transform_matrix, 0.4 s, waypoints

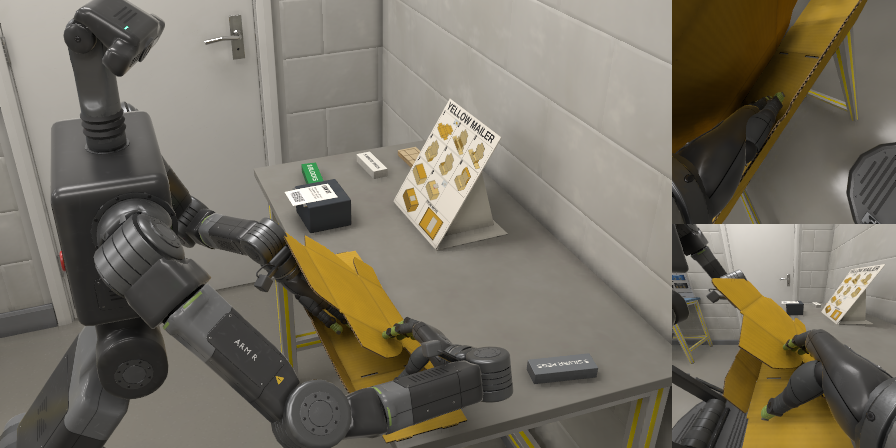R 409 -187 878, -57 44 -69, 28 90 33, 96, tips 15 -12 123, 20 99 126, 4 106 125, -12 107 122, -28 104 102. L 321 35 799, -8 4 -100, -91 41 9, 29, tips 56 -104 74, 27 -143 97, 4 -153 102, -18 -145 98, -40 -123 85. Base. Camera 20 -1186 1802, 24 82 -51, 95 -30 -3
right matrix: -0.769 0.284 -0.573 0.409 0.006 0.899 0.438 -0.187 0.640 0.333 -0.693 0.878; gripper: 0.096; thumb: 0.015 -0.012 0.123; index: 0.020 0.099 0.126; middle: 0.004 0.106 0.125; ring: -0.012 0.107 0.122; little: -0.028 0.104 0.102
left matrix: -0.412 -0.908 -0.076 0.321 -0.911 0.410 0.039 0.035 -0.005 0.085 -0.996 0.799; gripper: 0.029; thumb: 0.056 -0.104 0.074; index: 0.027 -0.143 0.097; middle: 0.004 -0.153 0.102; ring: -0.018 -0.145 0.098; little: -0.040 -0.123 0.085
base: 0.000 0.000 0.000

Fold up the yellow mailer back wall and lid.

right matrix: -0.695 0.344 -0.631 0.413 0.018 0.886 0.463 -0.187 0.718 0.310 -0.623 0.884; index: 0.021 0.093 0.127; little: -0.028 0.105 0.102
left matrix: -0.414 -0.899 -0.146 0.315 -0.910 0.408 0.069 0.037 -0.002 0.162 -0.987 0.788; gripper: 0.014; thumb: 0.055 -0.104 0.075; middle: 0.005 -0.129 0.121
